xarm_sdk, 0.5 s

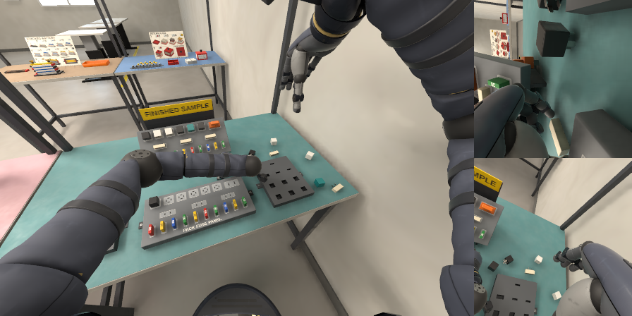R 495 -124 399, 0 0 -100, 100 0 0, 96, tips 15 -12 123, 21 106 124, 4 106 125, -13 107 122, -28 104 102. L 590 75 13, 1 68 -73, -100 2 0, 36, tips 15 -12 125, 15 -82 126, 6 -44 75, -10 -40 66, -21 -39 60. Base. Head 0 45. Camera 132 0 554, 71 0 -71, 0 -100 0
right.set_servo_cartesian([494.7, -123.7, 398.9, -180.0, 0.0, 90.0])
right.set_gripper_position(850)
right.move_thumb(14.9, -12.0, 123.1)
right.move_index(21.1, 105.7, 124.2)
right.move_middle(4.0, 106.2, 125.3)
right.move_ring(-12.5, 106.7, 121.6)
right.move_little(-28.2, 104.4, 102.2)
left.set_servo_cartesian([590.5, 75.3, 13.2, -179.8, 43.1, -91.0])
left.set_gripper_position(321)
left.move_thumb(14.9, -11.5, 124.6)
left.move_index(15.1, -82.1, 125.5)
left.move_middle(6.1, -43.6, 74.5)
left.move_ring(-10.0, -40.1, 66.4)
left.move_little(-20.8, -38.8, 59.6)
base.move(0.0, 0.0, 0.0)
head.move(0.1, 45.0)

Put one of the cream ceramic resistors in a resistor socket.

right.move_thumb(14.9, -11.9, 123.1)
left.set_servo_cartesian([590.4, 75.0, 12.8, -179.8, 43.1, -91.0])
left.set_gripper_position(244)
left.move_thumb(15.0, -17.7, 124.6)
left.move_index(15.1, -74.9, 125.6)
left.move_middle(6.8, -43.5, 74.2)
left.move_ring(-10.2, -40.3, 65.7)
left.move_little(-21.3, -38.8, 59.6)
